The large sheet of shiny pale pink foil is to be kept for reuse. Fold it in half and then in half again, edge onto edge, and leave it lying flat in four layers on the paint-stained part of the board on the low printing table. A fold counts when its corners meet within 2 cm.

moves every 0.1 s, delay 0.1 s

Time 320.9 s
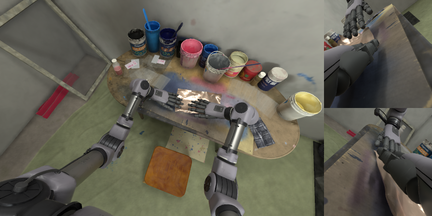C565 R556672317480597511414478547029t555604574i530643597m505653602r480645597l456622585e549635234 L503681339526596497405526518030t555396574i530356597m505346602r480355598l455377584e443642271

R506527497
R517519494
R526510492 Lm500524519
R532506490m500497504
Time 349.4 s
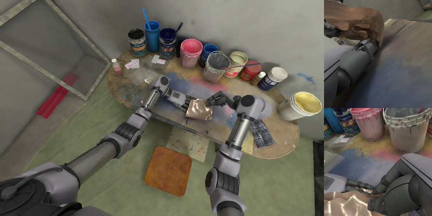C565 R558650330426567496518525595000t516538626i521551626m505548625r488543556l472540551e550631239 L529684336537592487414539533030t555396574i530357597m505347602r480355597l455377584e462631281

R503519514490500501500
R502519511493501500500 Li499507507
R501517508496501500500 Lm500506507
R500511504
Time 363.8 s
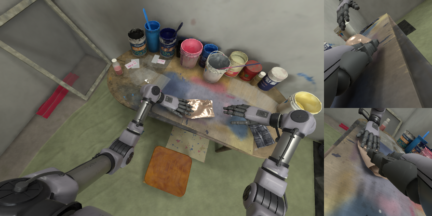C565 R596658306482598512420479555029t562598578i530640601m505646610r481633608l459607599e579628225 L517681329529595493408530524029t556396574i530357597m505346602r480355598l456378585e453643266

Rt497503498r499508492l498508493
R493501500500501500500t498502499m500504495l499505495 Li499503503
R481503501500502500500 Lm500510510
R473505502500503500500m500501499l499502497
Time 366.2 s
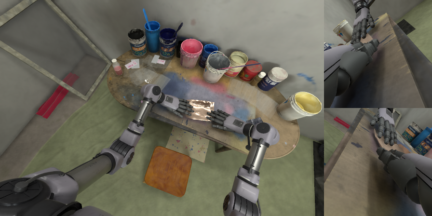C565 R582680303483597514424477561033t556604575i531648591m505656598r480644598l456623585e565640217 L517681329529596493408529524029t556396574i530357597m505346601r480355597l456378585e454643266

R527491492i499490512m500492509r500501499
R523485495m500496505 Li499503504r500501501
R517480499i499494506m500502497
R514476502i500502498m500504495r500501499 Lr500501501
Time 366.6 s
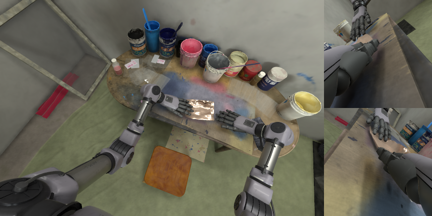C565 R593675302484598513424479561025t556604575i530639602m505649607r480644599l456623585e573635218 L517681329529596493408530524029t556396574i530357597m505347602r480355597l456378585e454642266

R513476502i501504495m500504495
R510483501i501505494
R503493500
Li499502503m500511511
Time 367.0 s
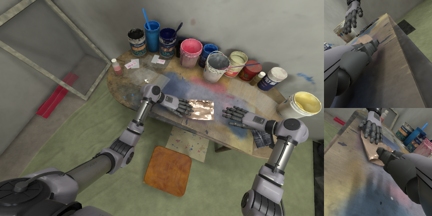C565 R598666303484598513424479561029t556604575i530642598m505653602r480645598l456623585e578632220 L517681329529596493408530524029t556396574i530357598m505347602r480355598l456378585e453643266

Lr500501500
R499501499
hold
Li499502502
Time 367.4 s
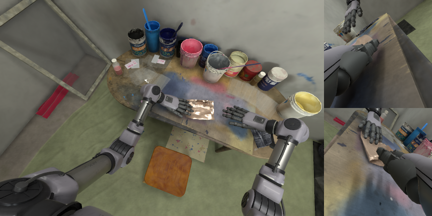C565 R597666303484598513424479561029t556604575i530643597m505653602r480645598l456623585e578631220 L517681329529596493408530524029t556396574i530357597m505347602r480356597l456378585e454643266

R499501499 Lm500512512r500501501
Lr500501502
Li499503502
Li499503502r500500501
R499501499 Li499503501
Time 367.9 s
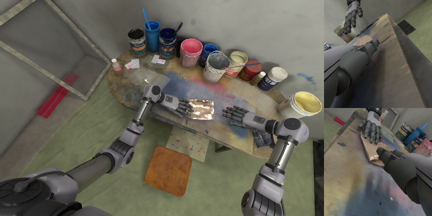C565 R597667303484598513424479561029t556604575i530643597m505653602r480645598l456623585e578631220 L517681329529595493408530524029t556396574i530358599m505347602r480356598l456378585e454643266

Lm500511511
Li500501498
Lm500511511r500500499
Li500500499r500500499
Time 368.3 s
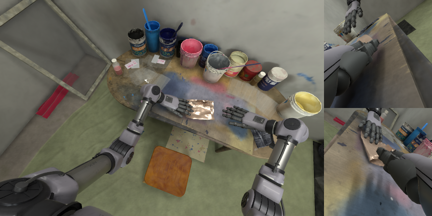C565 R597667303484598513424479561029t556604575i530643597m505653602r480645598l456623585e578631220 L517681329529595493408530524029t556396574i530358596m505346602r480355598l456378585e453643266

Lr500500501
Li500499501
hold
Li500500502r500501501
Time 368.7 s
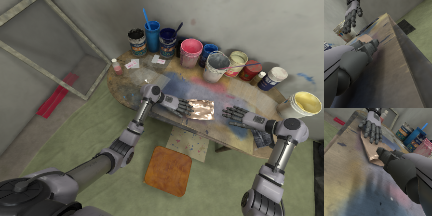C565 R597667303484598513424479561029t556604575i530643597m505653602r480645598l456623585e578631220 L517681329529596494408529524030t556396574i530357596m505346601r480354597l456378585e454643266

hold
Lr500500499
Lm500513512r500501499
Lr500501499
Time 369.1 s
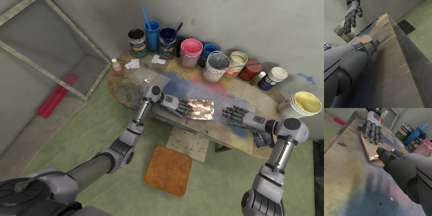C565 R597667303484598513424479561029t556604575i530643597m505653602r480645598l456623585e578631220 L517681329529596494408530524030t556396574i530357597m505346602r480356598l456378585e454643266

Lr500501499
Lr500501499
Lr500501498
Lr500500496
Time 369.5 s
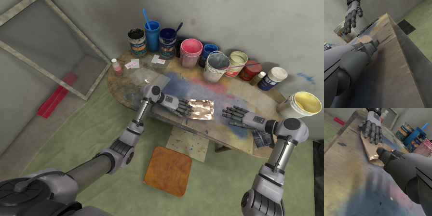C565 R597667303484598513424479561029t556604575i530643597m505653602r480645598l456623585e578631220 L517681329529595494408530524029t556396574i530357597m505347602r480356599l456378585e453643266

Lr500497493
R492500499500502500500 Lr500497495
R482498500500505500500 Lr500499501
R474498500500506500500
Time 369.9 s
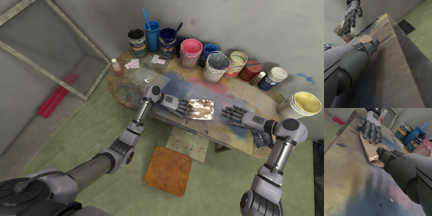C565 R595666303484598513425479563029t556604575i530643597m505653602r480645598l456623585e577632219 L517681329529596494408530524029t556396574i530357597m505347602r480354593l456378585e453643266

R472497499500507500500 Lr500503505
R473497499500507500500 Lr500501502
R474497500500507501500
R473498501500507501500
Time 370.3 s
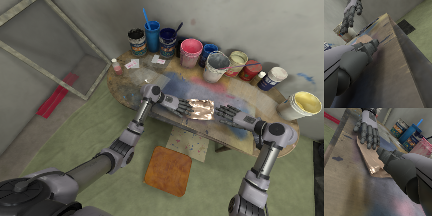C565 R584665303486598515432479570029t556604575i530643597m505653602r480645598l456623585e569639215 L517681329529596493408530524030t556396574i530357597m505346601r480356597l456378585e454643266

R473498500500507500500
R473499500500507500500
R474501500500508500500
R475505500500508500500
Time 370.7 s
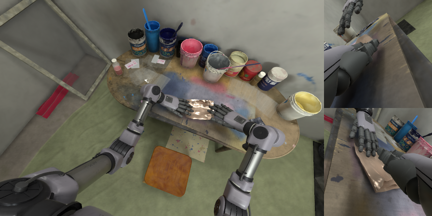C565 R574664304487598517440479577029t556604575i530643597m505653602r480645598l456623585e557644214 L517681329529596493408530524030t556396574i530357597m505346601r480355597l456378585e454643266

R475509501500509500500
R477512500500508500500
R479516500500508500500
R486520499500506500500 Li500501502m500513513
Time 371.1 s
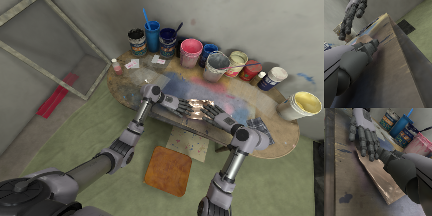C565 R564668305489598518450479584029t556604575i530643597m505653602r480645598l456623585e543647212 L517681329529596493408529524030t556396574i530357597m505346601r480355597l456378585e454643266

R492523499500504500500
R499525501
R504524503500501500500 Li500502502
R510517508
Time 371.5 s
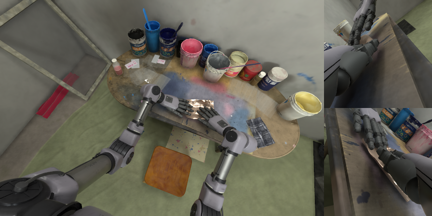C565 R561678305490598519455479587029t556604575i530643597m505653602r480645598l456623585e536648210 L517681329529596493407529524030t556396574i530356597m505346601r480355597l456378585e454643266

R515508513 Li500502501
R519504516
R521503516m500497504r500498502
R521502516t500501499
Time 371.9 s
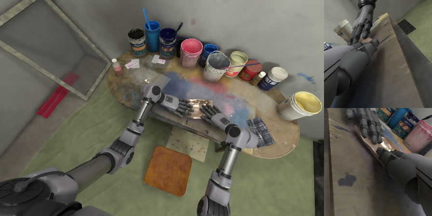C565 R568680311490597520454477586031t556604575i530644596m505656599r480647595l456623585e543647213 L517681329529596494407529524030t556396574i530357597m505346601r480355597l456378585e454643266

R521502515i500499502m500496505r500497503
R522502515t499500500m500495507 Lm500514514
R522501515i500498503m500494507
R522498512
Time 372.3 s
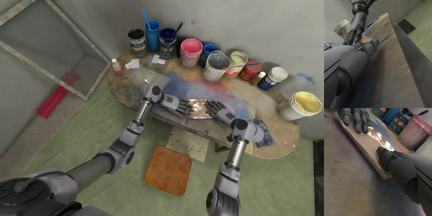C565 R576680318489597520454477586031t555604574i530645595m505655600r480644598l456623585e551643220 L517681329529596494407529524030t556396574i530357597m505346601r480355597l456378585e454643266

R522494509498501499500m500495505 L497506497
R521489504498499499500m500495505r500501499 Lm499515514
R517483500499498500500i500500499
R516482494499497500500m500502498
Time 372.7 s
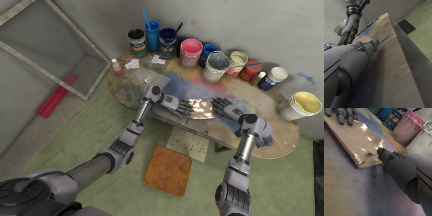C565 R585677321490598519453479586027t555604575i530642598m505650605r480644598l456623585e559638225 L517681329529596494407530524029t556396574i530357597m505346602r480355597l456378585e454643266

R514484488500495500500 Li500500501
R515487484500494500500i500501499m500503496 Lm499515513
R514489482500493500500
R514490481500493500500m500501499
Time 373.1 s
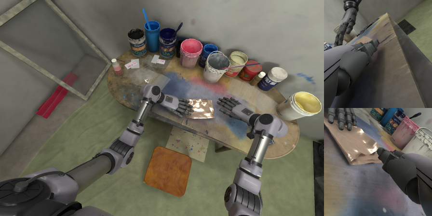C565 R592670317489598518447479582029t555604575i530643597m505652603r480645597l456623585e566636224 L517681329529596494407530524029t556396574i530357597m505347602r480355597l456378585e453643266

R514491481499494500500
R509494486499496500500
hold
R499500498500499501500
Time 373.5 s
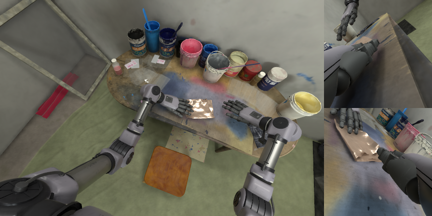C565 R597666311488598517441479578029t555604575i530643597m505653602r480645597l456623585e572634221 L517681329529595493407530524029t556396574i530357597m505347602r480355597l456378585e453643266

hold
hold
L492491498m499514513
L486477498
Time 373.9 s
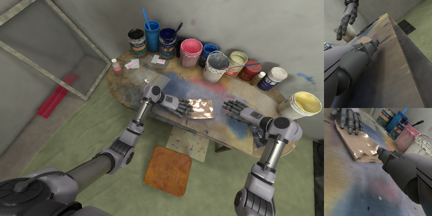C565 R597666311487598517440479577029t555604575i530643597m505653602r480645597l456623585e573634221 L517681329529596493407529524029t556396574i530357597m505348603r480355597l456378585e453643266

L477473500
L469476501i500500499m500499500
L463483501m500492493
L460490500m500490491
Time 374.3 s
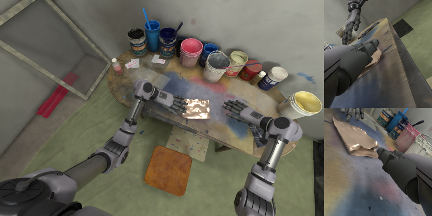C565 R597666311487598517441479578029t555604575i530643597m505653602r480645597l456623585e573634221 L506671329526596494407527524023t556396574i530358598m505358613r480355597l456378585e447644266

L462496499m500491491
L468499498m500494494
L482500499m500496496
L494500500
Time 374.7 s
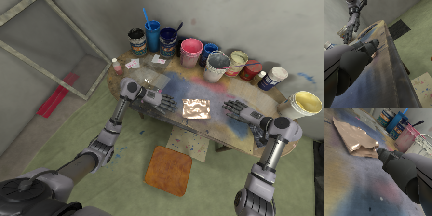C565 R596667311487598517441479578029t555604575i530643597m505653602r480645597l456623585e574634221 L491669329525597494406526524029t556396574i530357597m505348603r480355597l456378585e431645267

hold
R501500500
hold
hold
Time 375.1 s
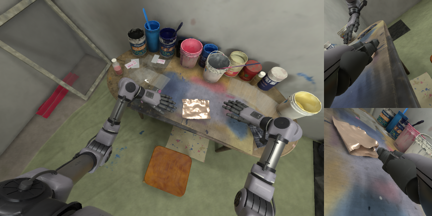C565 R597667311487598517441479578029t555604575i530643597m505653602r480645597l456623585e573634221 L491669329525597494407526524029t556396574i530357597m505346602r480355597l456378585e429645267

hold
L500500501
hold
hold
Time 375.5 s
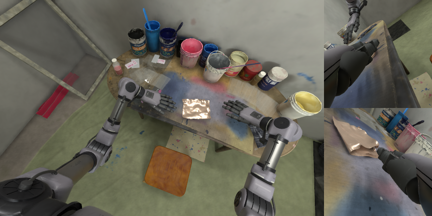C565 R597667310487598517441479578029t555604575i530643597m505653602r480645597l456623585e573634221 L491669329525597493407526524029t556396574i530357597m505346602r480355597l456378585e429644267

hold
hold
R495495506504499502500 L501500503500495500500
R490489513508497505500 L502500507500489501500
R485485517512495508500 L502500509500486501500
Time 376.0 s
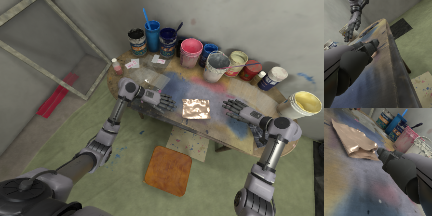C565 R595665312485597520440475576029t555604575i530643597m505653602r480645597l456623585e573634221 L491669330525597495405526519029t556396574i530357597m505346602r480355597l456378585e429645267

R484484519513495509500 L503499510500484501500
R484483520514495509500 L504499509501483501500
R483482521515494509500 L505499508501483501500
R483483520514494509500 L506499507500484500500
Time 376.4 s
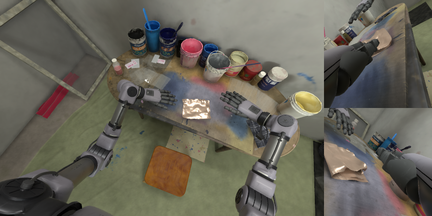C565 R588658321471589536439454564029t555604575i530643597m505653602r480645597l456623585e574632223 L492668334524597501403524497029t556396574i530357597m505346602r480355597l456378585e430646263

R482482521514495510500 L506500507500484501500
R483483521514495509500 L507499506500485501500
R484484520514495509500 L507499505501486501500
R487487516511496507500 L507500503501488501500
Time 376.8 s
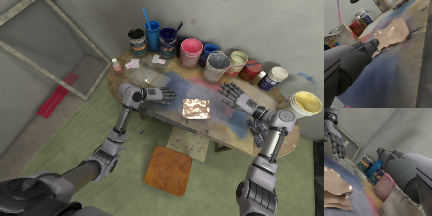C565 R580650330457575550442434548029t555604575i530643597m505653602r480645597l456623585e574629228 L495668337523597505406523475029t556396574i530357597m505346602r480355597l456378585e435648258

R489490512508497506500 L506500502500491501500
R494495506505498503500 L503500501500495500500
hold
hold
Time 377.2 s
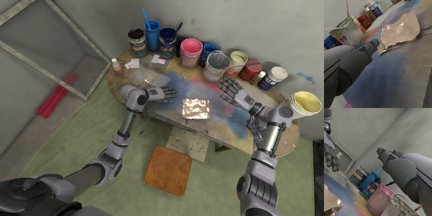C565 R576646335450566556445426538029t555604575i530643597m505653602r480645597l456623585e574626233 L497668338521597508410523464029t556396574i530357597m505346602r480355597l456378585e441649254

R500501500
hold
hold
hold
hold
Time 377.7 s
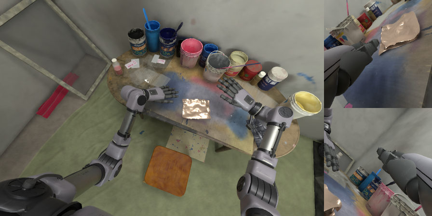C565 R576646335450566556445426538029t555604575i530643597m505653602r480645597l456623585e574625233 L497668338521597508409523464029t556396574i530357597m505346602r480355597l456378585e441649254

R500499500
R500499501 L501500500
hold
hold
hold
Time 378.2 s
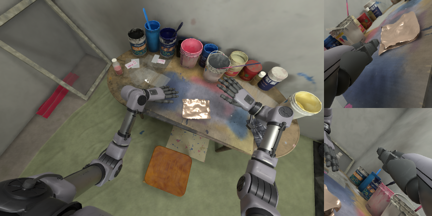C565 R576646335450566556445426538029t555604575i530643597m505653602r480645597l456623585e574625233 L497668338521597508409523464029t556396574i530357597m505346602r480355597l456378585e441649254

hold
Rt504498501i500498502
Rt519481511i499490510m500494506r501491508l500499501
Rt522453530i497479519m500480516r505453523l504481515
Rt500424544i497471522m500463521r508410506l513439515
Rt457409541i497472518m500462517r507410466l517419485
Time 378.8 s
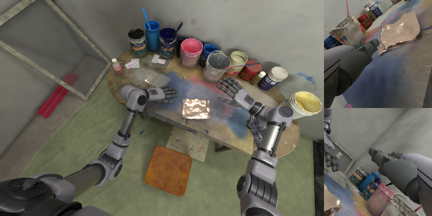C565 R576646335450566556445426538038t572587585i529634607m505646609r481631609l456619589e574625233 L497668338521597508409523464029t556396574i530357597m505346602r480355597l456378585e441649254

Rt442428522m500476508r504443450l512437460
Rt458459505m500487502l505474460
Rt482481497m500495500
Rt491492498r500500494l500500494
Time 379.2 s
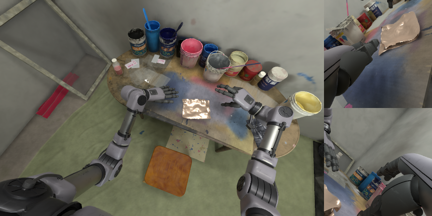C565 R576646335450566556445426538096t524496625i526607624m505609625r489540572l473537565e574625233 L497668338521597508409523464029t556396574i530357597m505346602r480355597l456378585e441649254

R498502500500499499500t493502500i500497501m500496500r500500496 L504501499500504500500
R493506500500497496500t495509501i499493501m500493500 L511503496500510499500
R490509501500495493500t498513501i499490501m500490500 L516505494500515498500
R489510502500495492500t500511500i499490500m500489500 L517506493500517498500
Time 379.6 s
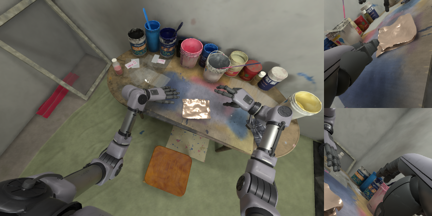C565 R575647335450567555442427537095t515492624i526603625m505603625r489540567l473537560e574625234 L499669337522597507407523470029t556396574i530357597m505346602r480355597l456378585e442648256

R489510501499495492500t500507500i499490500m500489500 L516506494501517498500
R489510501499495492500i499490500m500489500 L515507495501516499500
R488511501500496492500t500501498i499489500m500489500 L514510495500514499500
R487512502500497493500t500504499i499489500m500489500 L514513496499512498500
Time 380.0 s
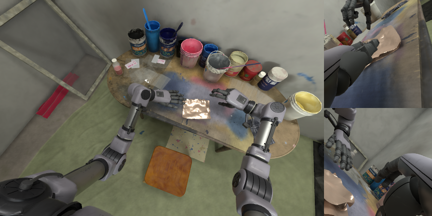C565 R570652336455573551432435533070t515504625i524589626m505589625r489540566l473537560e570625237 L506672334525597502403526494029t556396574i530357597m505346602r480355597l456378585e445647260

R487512502500497493500t500508500i499489500m500489500 L511516496499509498500
R487512502500497493500t500510500i499490500m500489500 L507517497500506499500
R489512502500497494500t500511500i500495500m500495500 L504519498500504500500
R490511501500497495500t500511500i500496500m500496500 L502519499
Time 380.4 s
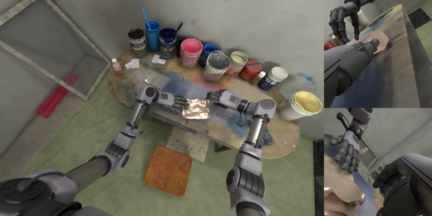C565 R565657336460577549424442529050t515511624i523576626m505576625r489540566l473537560e566625239 L511678333527596498404527508029t556396574i530357597m505346602r480355597l456378585e449645263

R493507501500498496500t500503500i500496500m500498500r500500499 L501515500
Rt500499500i500499500m500499500r500500499
R499501500500500499500t499500500r500501500 Li500502503m500504505r500503503
R500500499t500503500i500500499m500499500r500500501 Li500503504m500505506r500503504
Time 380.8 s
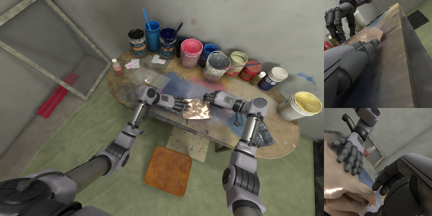C565 R562660337463579548420447527038t515518624i523571626m505572625r489540566l473537560e563626240 L512683333529596497405530510032t556396574i531355594m505343598r480353594l456378585e449645264

Rt500511499i500495499m500495499r500500499l500500498 Li499503505m500506507r500504505
Rt500503500i500501500m500500501r500499500l500501500 Li499504505m500507508
Ri500502500m500501500 Li499504506r501504505
Rr500500501l500500501 Lm500507508r501505506
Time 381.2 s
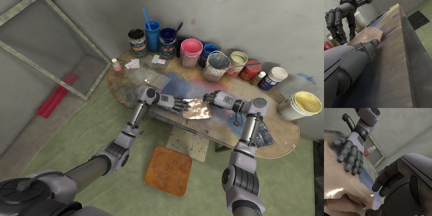C565 R562660337464580548420447527029t515525624i522569625m505569625r489540565l473537558e563626240 L512682333530595497405530510032t556396574i531355595m505344598r480354595l456378585e448645264

Ri500501500 Li499505506m500508509
Li499504505
Li499505505m500508509
Li499504504m500508509
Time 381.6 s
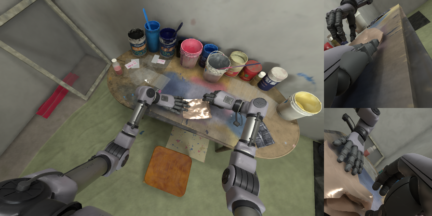C565 R562660337464580548420447527035t515522624i523572625m505572625r489540566l473538559e563626240 L512682333531595497405531510031t556396574i530356596m505345600r480355597l456378585e448645264

R500498499500500501500 L497507498m500508509r501504505
R502491498500502505500 L497508498i499505505m500509509
R504482496501504510500 L497509498
R505477495501505513500 L497510498m500509510
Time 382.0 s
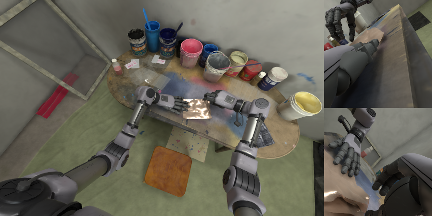C565 R563658337461578549423443528035t515522624i523572625m505572625r489540566l473538559e563626239 L512682333531595498406531510030t556396574i530356596m505345600r480355597l456378585e448645263

R505475494501506514500 L497511498m500509510r500504504
R503478495501505512500 L497511498m500510510r500504503
R502483496501504510500 L496511498m500511511r501505504
R501491498
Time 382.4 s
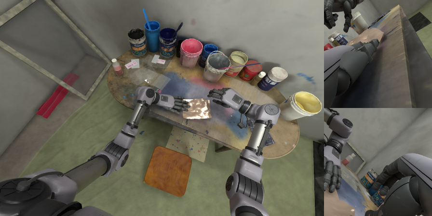C565 R564648335452569554436430533035t515522624i523572625m505572625r489540566l473538559e566629234 L513683333533595498406533510031t556396574i530356596m505345600r480355597l456378585e448645264

Li499506507r501505505
L496510498m500512512
Lm500512513r501505506
Lm500513513
